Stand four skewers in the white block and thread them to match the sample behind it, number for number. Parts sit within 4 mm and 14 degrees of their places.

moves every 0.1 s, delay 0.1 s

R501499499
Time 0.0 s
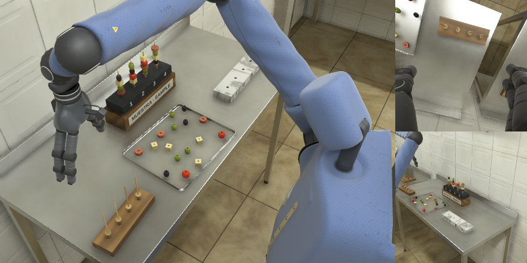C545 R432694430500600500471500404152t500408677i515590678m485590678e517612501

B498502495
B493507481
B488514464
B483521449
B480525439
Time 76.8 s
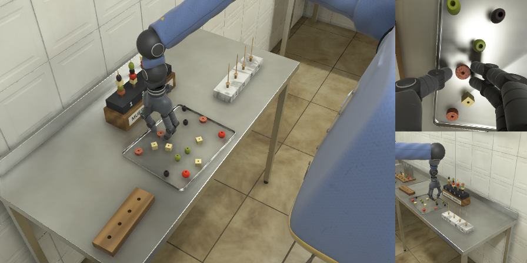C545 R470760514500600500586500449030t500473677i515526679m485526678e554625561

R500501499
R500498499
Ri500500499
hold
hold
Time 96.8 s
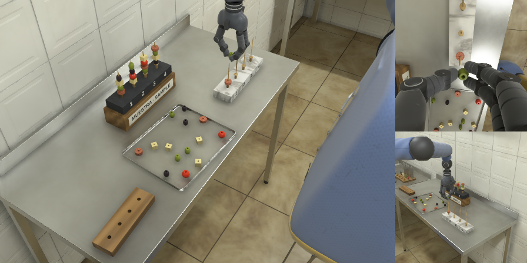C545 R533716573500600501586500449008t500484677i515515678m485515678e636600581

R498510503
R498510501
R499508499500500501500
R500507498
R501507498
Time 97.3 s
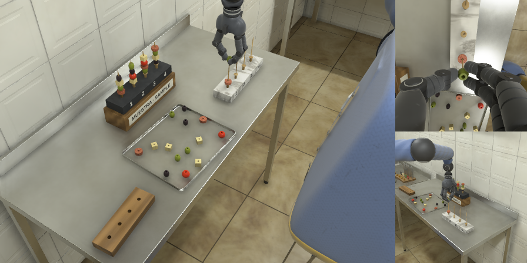C545 R532722574500600500586500449008t500484677i515515678m485515678e635602581

R501510498
R500515498e497505501
R500518499
R500519499
R501521499
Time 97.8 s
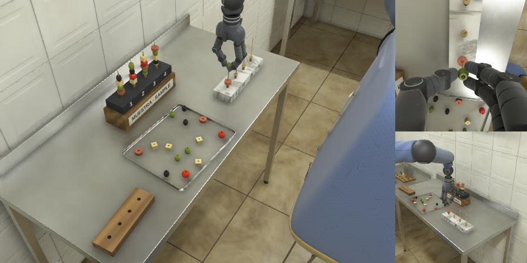C545 R532730574500600500586500449008t500484677i515515678m485515678e633604582

R501520498
R500519498
R500518498
R500516499
R500511498
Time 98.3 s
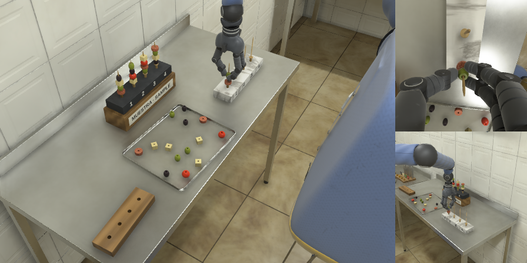C545 R532741574500600500586500449008t500484677i515515678m485515678e631610582

R500505498t500503499i500498499m500498499
Rt500501500i500499500m500499500
Rt500499500i500501500m500501500
Rt500498500i500502500m500503500
Rt500496500i500504500m500504500
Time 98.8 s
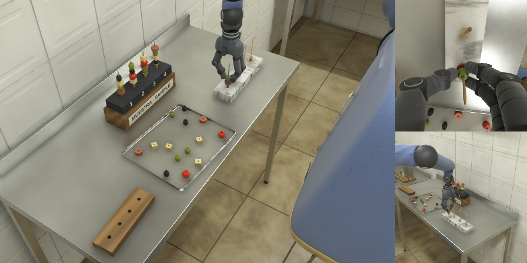C545 R532743574500600500586500449010t500483677i515515678m485516678e630611582

R500499499t500495500i500505500m500505500
Rt500493500i500507500m500506500
hold
hold
hold
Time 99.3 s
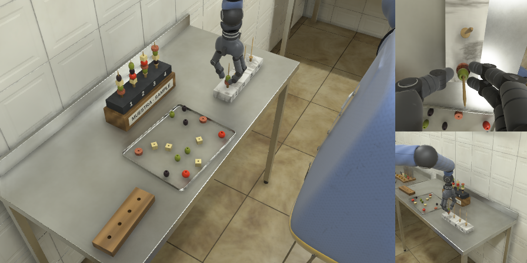C545 R532744574500600500586500449025t500475677i515523678m485522678e630612582

hold
hold
R501486498e500493499
R501473498
R500457499
R499451496
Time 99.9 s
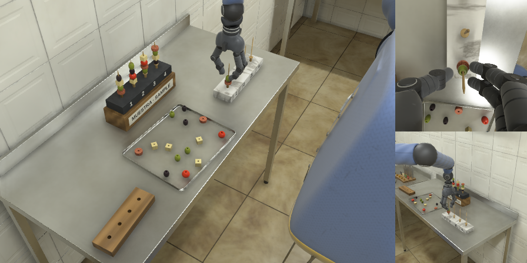C545 R532737574499600500586501449026t500475677i515524678m485523678e631609582

R493462482500503499500
R487482467500507499500e481492500
R482501457500510499500e473498501
R480511452500512499500e468505501
R481518451500512500500e467511500
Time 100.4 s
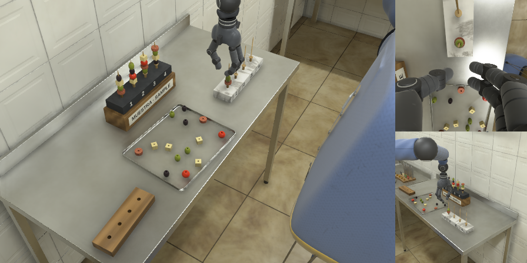C545 R527726561500600501580501440026t500475677i515524678m485523678e627603582

R482518450500513500500e465512499
R483518451499513500500e465513498
R482519451499513500500e463514497
R481519451500513501500e461517495
R480519451500513501500e461518494
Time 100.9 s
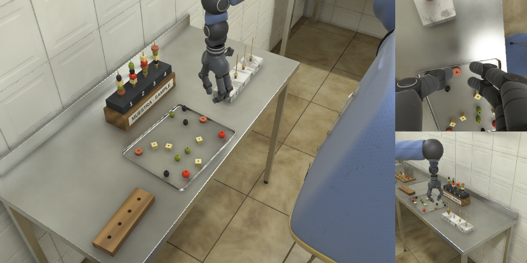C545 R517736535501600501564500423026t500475677i515524678m485523678e607608580

R481520452500513500500e459518492
R482519453499512500500e461517491
R484517457499512501500e465516491
R486513463500512501500e471516491
R490510472500511500500e477515492
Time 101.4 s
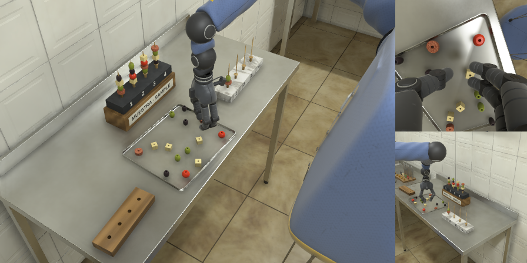C545 R508747512500600500544500410026t500475677i515524678m485523678e585616575

R494506481500509500500e486509495
R498503490
hold
hold
hold
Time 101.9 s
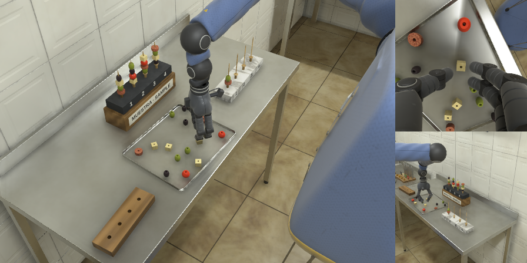C545 R505750505500600500535500406026t500475677i515524678m485523678e577620572

R500506499500501500500
R499513499
R500517499500501500500
R500516500
R500514499
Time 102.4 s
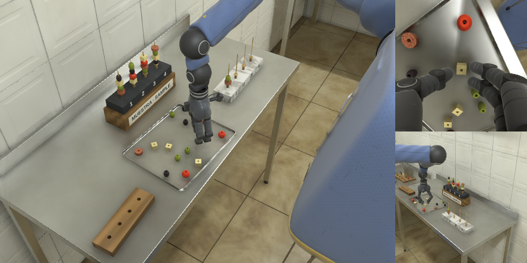C545 R505755506500600500533500406026t500475677i515524678m485523678e576623572

R500510499
R500505499
R500502499
hold
hold
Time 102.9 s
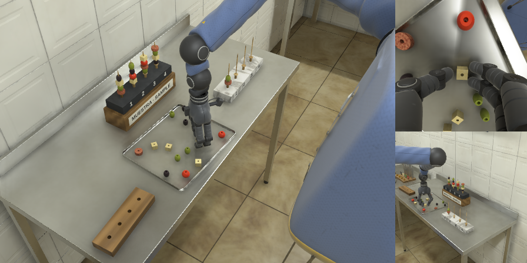C545 R505760506500600500533500406026t500475677i515524678m485523678e576627572

Rt500505500i500495500m500496500
Rm500495500
Rt500505500i500494500
Rt500505500i500494500m500495500
Rt500501500i500494500m500495500
Rt500502499i500498499m500499499
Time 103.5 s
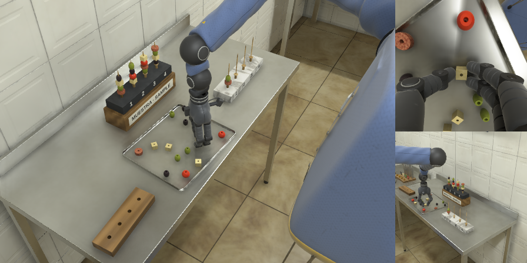C545 R505760506500600500534500406017t500479677i515519678m485519678e576627572

Rt500505498i500497498m500498499
Rt500507497i500497498
Rm500497499
Ri500496499
Rt500505499m500496499
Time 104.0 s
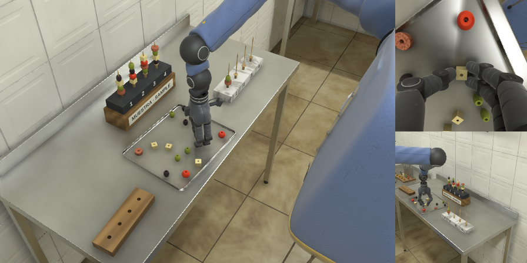C545 R505760506500600500533500406015t500481676i515518678m485518678e576627572

hold
hold
R501491498
R501482500
R504475508500497500500e513483506
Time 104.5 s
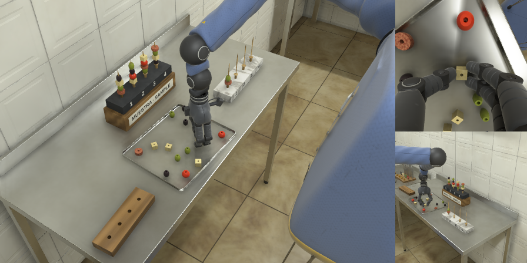C545 R505760506500600500533500406014t500481677i515518678m485518678e576627572

R509472518500494500500e521479508
R513472528500491500500e533479512
R516472536500490500500e539480512
R517474539500489500500e541482511
R518475539500488500500e541484509
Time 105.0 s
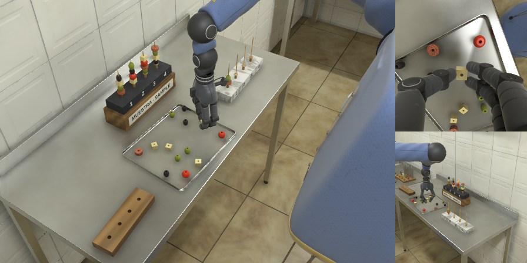C545 R510745517499600500544500410014t500481677i515518678m485518678e589616577

R517475540500488499500e540484508
R517475541500489499500e541485507
R518476540501489500500e540488505
R518477540501489500500e539489504
R518476540501488499500e536489503
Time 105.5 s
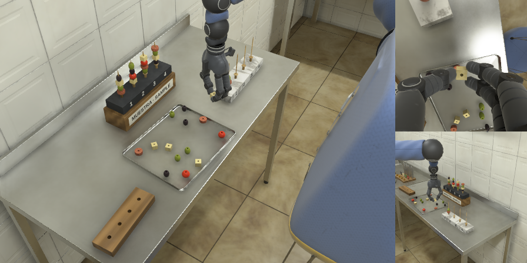C545 R519733539499600500562500422014t500481677i515518678m485518678e611608581

R518476540500488499500e533490501
R517476540500488500500e533491500
R517477540501489500500e530491499
R516478536501489500500
R514481531501489499500
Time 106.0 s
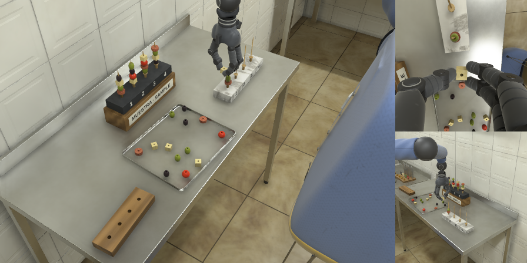C545 R528721561499600500578500437014t500481677i515518678m485518678e629602581

R510486522501490499500
R506490513501493500500
R503495505500496500500
hold
R500498498501500499500
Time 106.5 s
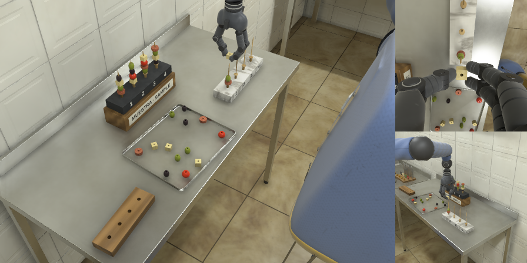C545 R533715572499600500586500449014t500481677i515518678m485518678e637600581

R500498498
hold
hold
R501503501
R501508503
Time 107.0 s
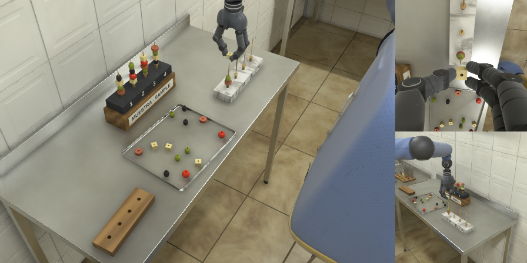C545 R533715573500600501586500449014t500481677i515518678m485518678e636600581

R500511502
R500511500
R500509499500500501500
R500507499
R501508499
